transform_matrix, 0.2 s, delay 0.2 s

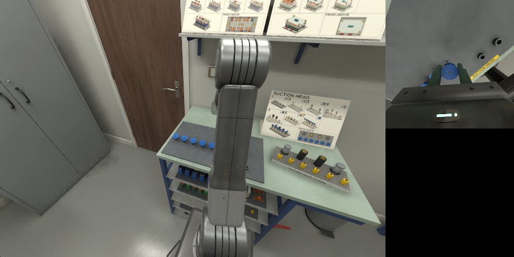R 515 63 967, 1 0 -100, -70 -71 0, 38. Base. Camera -88 32 1533, 73 28 -63, 36 -93 0
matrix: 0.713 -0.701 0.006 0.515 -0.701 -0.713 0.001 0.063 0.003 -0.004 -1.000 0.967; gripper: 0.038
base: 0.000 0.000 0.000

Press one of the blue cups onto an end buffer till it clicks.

matrix: 0.708 -0.706 0.003 0.513 -0.706 -0.708 -0.001 -0.023 0.003 -0.001 -1.000 1.011; gripper: 0.030
